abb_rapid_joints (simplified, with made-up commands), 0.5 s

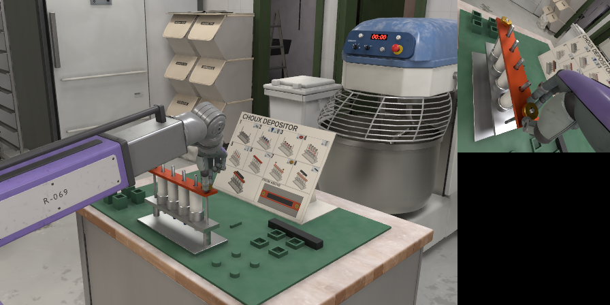R joints -3 98 127 25 -72 -46, 716 119 1096, 0 -1 -100, 69 72 -1, 22, tips 15 29 121, 23 67 122, 6 67 122, -8 28 66, -17 31 57. Torso joints 712. Base. Camera -36 -784 1550, 65 70 -30, 74 -68 0
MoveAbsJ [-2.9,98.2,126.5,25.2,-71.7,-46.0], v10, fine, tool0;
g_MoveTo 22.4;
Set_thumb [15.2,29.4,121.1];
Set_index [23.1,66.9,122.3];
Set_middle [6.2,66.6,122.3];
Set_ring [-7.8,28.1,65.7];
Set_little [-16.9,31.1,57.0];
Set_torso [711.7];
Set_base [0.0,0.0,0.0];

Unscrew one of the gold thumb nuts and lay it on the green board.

MoveAbsJ [-0.7,97.6,167.2,34.8,-84.0,-68.7], v400, fine, tool0;
g_MoveTo 24.7;
Set_thumb [15.6,27.9,120.4];
Set_index [23.3,67.8,122.3];
Set_middle [5.6,67.5,122.4];
Set_ring [-7.8,28.1,66.7];
Set_little [-16.9,31.1,58.0];
Set_base [-0.1,-0.2,0.0];
